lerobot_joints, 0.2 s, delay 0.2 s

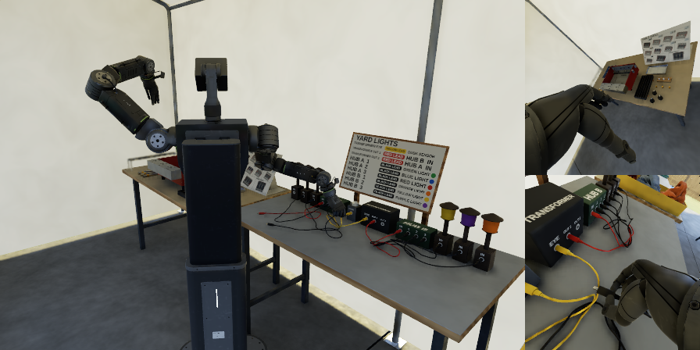R joints 62 -1 113 106 -61 -51 47, 228 -579 899, 34 -14 -93, -86 -46 -24, 2, tips 15 29 90, 15 48 92, 5 37 53, -8 35 47, -18 35 42. L joints -8 131 35 97 116 -70 30, 480 305 1427, 0 0 -100, -100 0 0, 81, tips 13 10 103, 18 -89 104, 3 -90 105, -11 -90 102, -24 -88 86. Torso joints 854. Base. Camera -1325 -78 1570, 96 -8 -28, -8 -100 0
{"right_j1.pos": 62.1, "right_j2.pos": -1.0, "right_j3.pos": 112.6, "right_j4.pos": 105.6, "right_j5.pos": -61.0, "right_j6.pos": -51.1, "right_j7.pos": 47.5, "right_grip.pos": 2, "right_thumb_x.pos": 14.6, "right_thumb_y.pos": 28.5, "right_thumb_z.pos": 90.5, "right_index_x.pos": 15.3, "right_index_y.pos": 48.4, "right_index_z.pos": 91.6, "right_middle_x.pos": 5.2, "right_middle_y.pos": 37.5, "right_middle_z.pos": 52.7, "right_ring_x.pos": -8.0, "right_ring_y.pos": 35.3, "right_ring_z.pos": 47.1, "right_little_x.pos": -18.3, "right_little_y.pos": 35.4, "right_little_z.pos": 42.3, "left_j1.pos": -8.3, "left_j2.pos": 130.6, "left_j3.pos": 34.6, "left_j4.pos": 97.5, "left_j5.pos": 116.3, "left_j6.pos": -70.2, "left_j7.pos": 29.7, "left_grip.pos": 100, "left_thumb_x.pos": 12.7, "left_thumb_y.pos": 10.4, "left_thumb_z.pos": 103.3, "left_index_x.pos": 17.7, "left_index_y.pos": -89.1, "left_index_z.pos": 104.2, "left_middle_x.pos": 3.3, "left_middle_y.pos": -89.5, "left_middle_z.pos": 105.2, "left_ring_x.pos": -10.6, "left_ring_y.pos": -90.1, "left_ring_z.pos": 102.1, "left_little_x.pos": -23.6, "left_little_y.pos": -87.9, "left_little_z.pos": 85.7, "t1.pos": 853.6, "forward.pos": 0.0, "left.pos": 0.0, "turn_left.pos": 0.0}

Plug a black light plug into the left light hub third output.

{"right_j1.pos": 72.0, "right_j2.pos": -1.1, "right_j3.pos": 118.5, "right_j4.pos": 102.1, "right_j5.pos": -63.5, "right_j6.pos": -42.9, "right_j7.pos": 48.5, "right_grip.pos": 0, "right_thumb_x.pos": 14.8, "right_thumb_y.pos": 35.4, "right_thumb_z.pos": 87.0, "right_index_x.pos": 16.2, "right_index_y.pos": 41.9, "right_index_z.pos": 88.4, "right_middle_x.pos": 5.2, "right_middle_y.pos": 37.5, "right_middle_z.pos": 52.6, "right_ring_x.pos": -8.1, "right_ring_y.pos": 35.4, "right_ring_z.pos": 47.1, "right_little_x.pos": -18.1, "right_little_y.pos": 35.5, "right_little_z.pos": 42.2, "left_j1.pos": -8.2, "left_j2.pos": 130.6, "left_j3.pos": 34.6, "left_j4.pos": 97.4, "left_j5.pos": 116.4, "left_j6.pos": -70.2, "left_j7.pos": 29.7, "left_grip.pos": 100, "left_thumb_x.pos": 12.7, "left_thumb_y.pos": 10.4, "left_thumb_z.pos": 103.3, "left_index_x.pos": 17.7, "left_index_y.pos": -89.1, "left_index_z.pos": 104.2, "left_middle_x.pos": 3.3, "left_middle_y.pos": -89.5, "left_middle_z.pos": 105.2, "left_ring_x.pos": -10.6, "left_ring_y.pos": -90.1, "left_ring_z.pos": 102.1, "left_little_x.pos": -23.6, "left_little_y.pos": -87.9, "left_little_z.pos": 85.7, "t1.pos": 853.2, "forward.pos": -0.1, "left.pos": 0.0, "turn_left.pos": 0.0}
